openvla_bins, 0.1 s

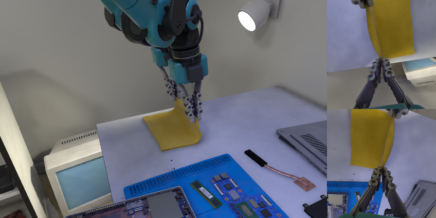R 83 14 630, 18 83 52, 93 -31 18, 4. L 36 -48 752, 18 83 52, -93 31 -19, 4. Camera 403, -4 -87 -49

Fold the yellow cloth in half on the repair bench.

115 134 126 131 133 120 0 117 134 127 131 133 120 0
